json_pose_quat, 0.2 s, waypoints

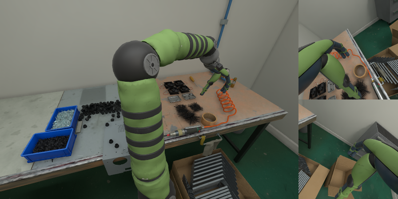R 561 42 1074, 0 0 -100, 100 0 0, 118, tips 15 -28 141, 23 110 144, 6 110 144. L 464 548 1034, -2 2 -100, -100 1 2, 111, tips 15 22 143, 23 -104 144, 6 -104 144. Camera -5 86 1413, 21 77 -60, 96 -27 0
{"right": {"position": [0.561, 0.042, 1.074], "rotation": [0.000, -0.707, -0.707, 0.001], "gripper": 0.118, "thumb": [0.015, -0.028, 0.141], "index": [0.023, 0.110, 0.144], "middle": [0.006, 0.110, 0.144]}, "left": {"position": [0.464, 0.548, 1.034], "rotation": [0.001, -0.703, 0.711, 0.016], "gripper": 0.111, "thumb": [0.015, 0.022, 0.143], "index": [0.023, -0.104, 0.144], "middle": [0.006, -0.104, 0.144]}}

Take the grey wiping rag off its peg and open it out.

{"left": {"position": [0.465, 0.526, 1.012], "rotation": [0.008, -0.685, 0.723, 0.091], "gripper": 0.093, "thumb": [0.015, 0.014, 0.146], "index": [0.023, -0.091, 0.144], "middle": [0.006, -0.092, 0.144]}}
